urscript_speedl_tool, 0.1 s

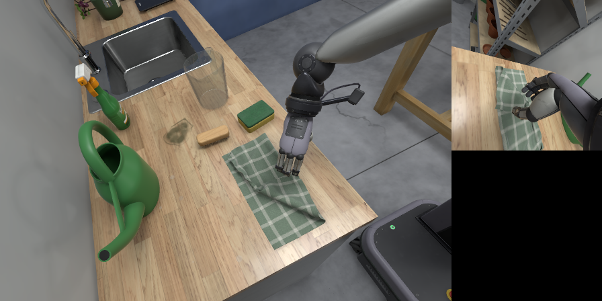R 75 452 260, -1 100 0, -44 -1 -90, 33, tips 12 16 104, 17 62 105, 3 62 105, -11 62 102. Camera 543, -15 82 56, 98 18 0

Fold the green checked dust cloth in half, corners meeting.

speedl(in_tool([0.012, 0.004, 0.122, 0.00, 0.00, 0.00]), a=5)
rq_move(150)
set_thumb([0.000, 0.000, 0.000])
set_index([0.000, 0.000, 0.000])
set_middle([0.000, 0.000, 0.000])
set_ring([0.000, 0.000, 0.000])
